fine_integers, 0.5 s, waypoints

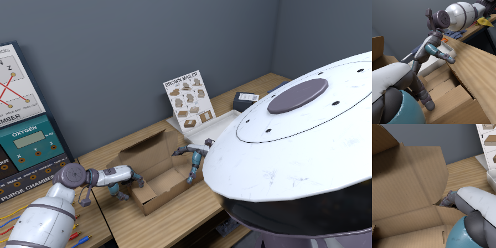R 672 -142 54, 9 76 -64, 97 -20 -10, 119, tips 22 -31 142, 30 147 142, 6 149 142. L 676 78 78, 1 -29 -96, -2 96 -29, 31, tips 22 -22 153, 21 -94 155, 9 -54 92. Base. Camera 16 202 808, 70 -42 -57, -56 -82 -9
67168,-14244,5407,-18979,-14762,-7944,11900,2187,-3052,14230,2953,14712,14186,588,14893,14166,67615,7828,7758,-381,31036,-4547,3146,2176,-2216,15284,2141,-9371,15486,863,-5433,9246,0,0,0

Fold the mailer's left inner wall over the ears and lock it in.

67179,-14245,5360,-18963,-14761,-7942,11900,2150,-3047,14240,2891,14596,14303,588,14968,14112,67680,5384,6296,2,31383,-975,3145,2183,-2194,15300,2128,-9287,15476,809,-5436,9276,0,-2,1
